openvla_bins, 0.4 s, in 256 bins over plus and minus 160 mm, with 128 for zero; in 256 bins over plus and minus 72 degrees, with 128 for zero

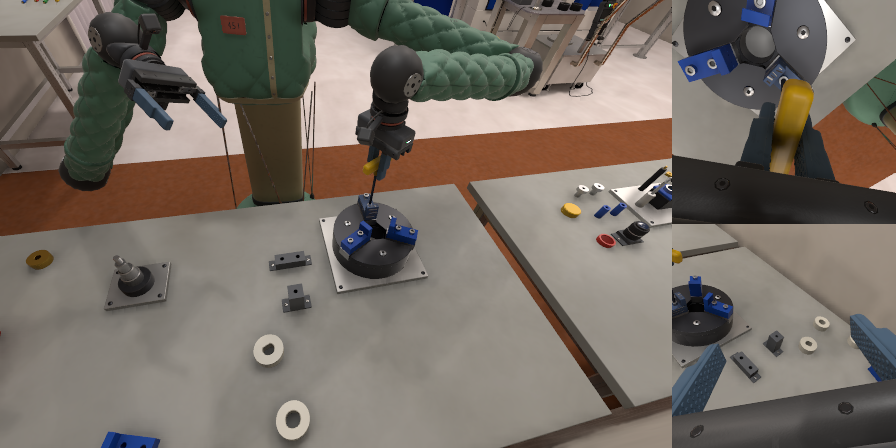R -249 -183 540, 69 72 -7, -40 30 -86, 110. L 90 -117 674, -6 64 76, -68 -58 44, 17. Camera 648, 6 -65 -76

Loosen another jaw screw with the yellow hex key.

128 128 128 128 128 128 255 128 128 128 134 74 64 0
